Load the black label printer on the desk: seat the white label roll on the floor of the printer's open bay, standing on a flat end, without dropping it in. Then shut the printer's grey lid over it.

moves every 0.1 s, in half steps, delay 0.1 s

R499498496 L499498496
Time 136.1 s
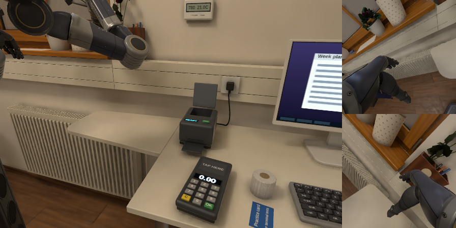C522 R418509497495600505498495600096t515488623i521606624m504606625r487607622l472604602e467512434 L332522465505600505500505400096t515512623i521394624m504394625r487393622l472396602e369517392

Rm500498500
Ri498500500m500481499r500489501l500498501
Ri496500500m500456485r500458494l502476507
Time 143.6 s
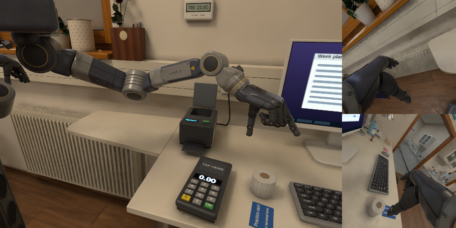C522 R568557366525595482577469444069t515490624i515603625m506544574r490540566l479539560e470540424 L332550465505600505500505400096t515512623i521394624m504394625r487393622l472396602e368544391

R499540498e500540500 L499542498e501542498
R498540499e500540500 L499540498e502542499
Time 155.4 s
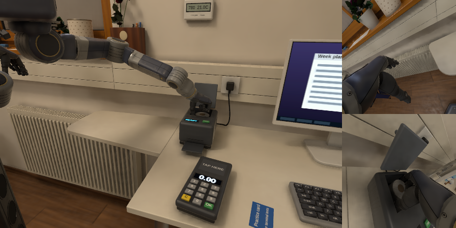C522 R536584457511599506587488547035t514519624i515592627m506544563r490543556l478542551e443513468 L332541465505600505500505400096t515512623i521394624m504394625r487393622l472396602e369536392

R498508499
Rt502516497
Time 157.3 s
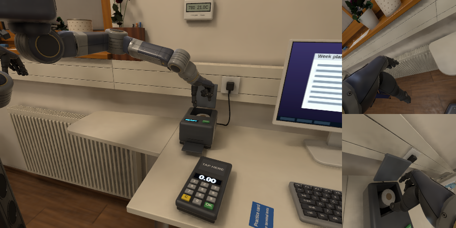C522 R537564458515598510580482558048t515505624i515591626m506544569r490540561l478540555e444504468 L332541465505600505500505400096t515512623i521394624m504394625r487393622l472396602e369536392

R499436504507470489500m500500504r500500502l500500502e520472484
R499440511507472489500e516472485
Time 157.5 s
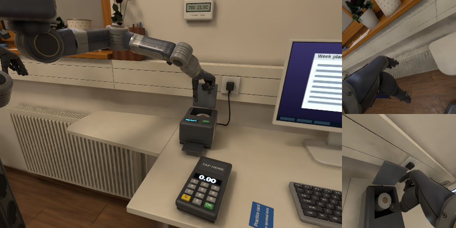C522 R537557459516598514572479566050t515503624i515591626m506544572r490540562l478540556e446500467 L332541465505600505500505400096t515512623i521394624m504394625r487393622l472396602e369536392

R500446521506476492500r500500502e513480488
R501458525503482495500r500500502l501500501e507490494
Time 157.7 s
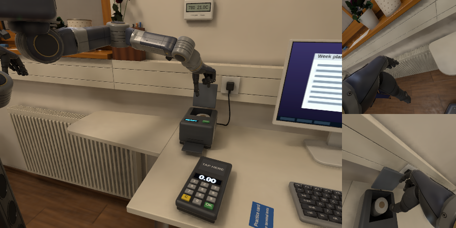C522 R538551461519597518564474573050t515503624i515591626m506544574r490540563l478540558e448497465 L332541465505600505500505400096t515512623i521394624m504394625r487393622l472396602e369536392

R501478516r500500502e503494497
R499492504502498499500r500500502l501500501
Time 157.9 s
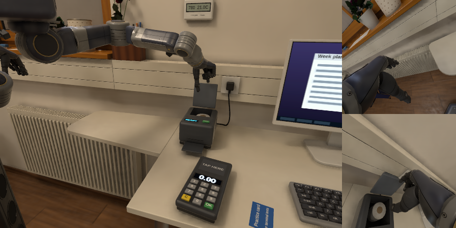C522 R538547464519596519559473576050t515503624i515591626m506544574r490540564l478540558e448496465 L332541465505600505500505400096t515512623i521394624m504394625r487393622l472396602e369536392

Rl500499501
hold
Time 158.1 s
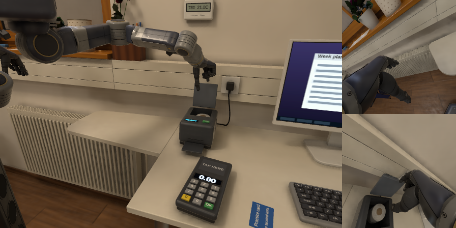C522 R538547464519596520559472576050t515503625i515591626m506544574r490540566l479540559e448495465 L332541465505600505500505400096t515512623i521394624m504394625r487393622l472396602e369536392

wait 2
R499500496
hold
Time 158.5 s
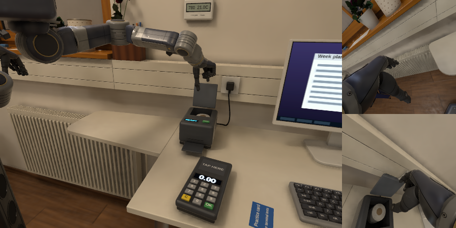C522 R538547464519596520559472576050t515503625i515591626m506544574r490540566l478539559e448495465 L332541465505600505500505400096t515512623i521394624m504394625r487393622l472396602e369536392

hold
hold
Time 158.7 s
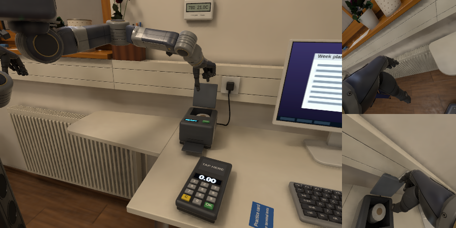C522 R538547464519596520559472576050t515503625i515591626m506544574r490540566l478539559e448495465 L332541465505600505500505400096t515512623i521394624m504394625r487393622l472396602e369536392

Rt505502501i500504499m500499502
Rt532520499i502518496m499499516r500499505l501500501
Rt553546487i506532488m497529546r498509535l500499513
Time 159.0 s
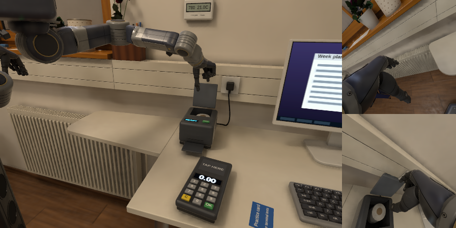C522 R538547464519596520559472576050t518504625i515593625m506543575r490540566l478539559e448495465 L332541465505600505500505400096t515512623i521394624m504394625r487393622l472396602e369536392

Rt551569468i508540480m497582544r494551554l492521540
Rt518577454i509533478m499602514r493595532l481564537
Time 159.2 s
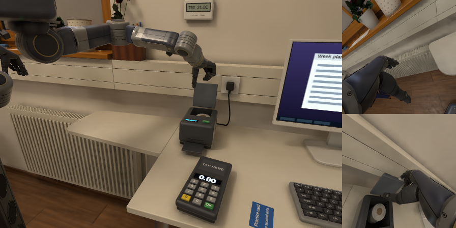C522 R538547464519596520559472576039t558531620i519615618m505554608r490541588l479537567e448495465 L332541465505600505500505400096t515512623i521394624m504394625r487393622l472396602e369536392

Rt489561460i506518486m501577486r493589501l480582511
Rt481535476i503507493r499556478l486560489
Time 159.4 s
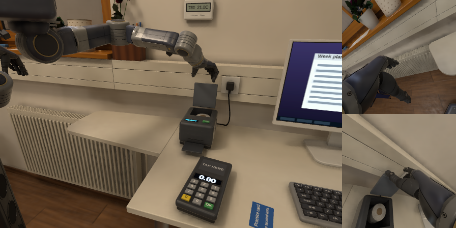C522 R538547464519596520559472576038t574581589i524637604m503631620r483609620l466577605e448495465 L332541465505600505500505400096t515512623i521394624m504394625r487393622l472396602e369536392

Rt489512492i501500499m500507495r500520485l496519490
Rt496498505i502493507m500481511r501497502l499502498
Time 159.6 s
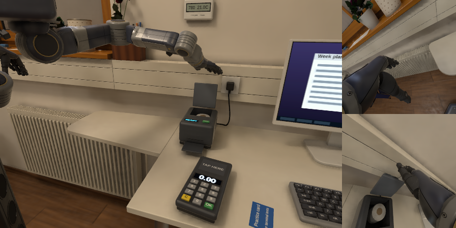C522 R538547464519596520559472576027t560602574i526640600m504647608r482639603l459617591e448495465 L332541465505600505500505400096t515512623i521394624m504394625r487393622l472396602e369536392

Rt493488514i502481515m500424514r503447520l503478513
Rt485482518i502477517m501397476r506403497l513437506
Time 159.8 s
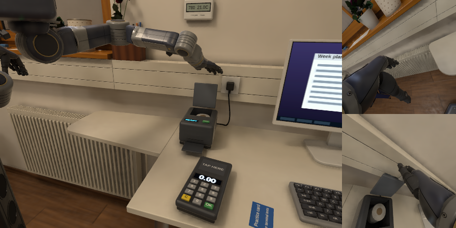C522 R538547464519596520559472576020t558601578i527636604m504635617r483637605l458616592e448495465 L332541465505600505500505400096t515512623i521394624m504394625r487393622l472396602e369536392

Rt478482514i502483511m501420442r507410455l519423473
Rt482487507i501490505r500449442l514445454
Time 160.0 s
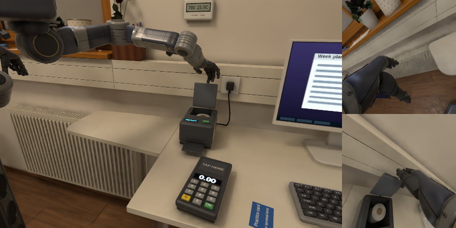C522 R538547464519596520559472576000t548589591i528620616m505554607r492565614l468572605e448495465 L332541465505600505500505400096t515512623i521394624m504394625r487393622l472396602e369536392

Rt489494503i500492504r500489460l508483458
Rt496496500m500501493r501501486
